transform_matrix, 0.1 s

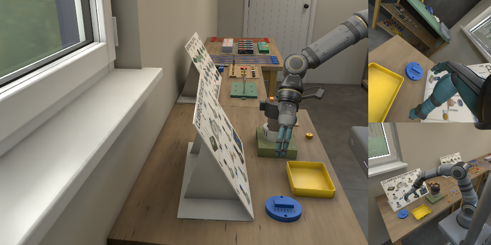R 445 254 137, 0 0 -100, 26 97 0, 81, tips 13 -16 99, 18 95 101, 4 96 101. Base. Camera 572 1120 575, 16 -90 -40, -99 -17 -1
matrix: -0.965 0.261 0.003 0.445 0.261 0.965 0.002 0.254 -0.002 0.003 -1.000 0.137; gripper: 0.081; thumb: 0.013 -0.016 0.099; index: 0.018 0.095 0.101; middle: 0.004 0.096 0.101
base: 0.000 0.000 0.000

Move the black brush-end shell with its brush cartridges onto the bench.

matrix: -0.939 0.343 0.005 0.445 0.343 0.939 0.001 0.195 -0.004 0.003 -1.000 0.166; thumb: 0.013 -0.019 0.099; index: 0.018 0.094 0.101; middle: 0.003 0.096 0.102
base: 0.000 0.000 -0.001
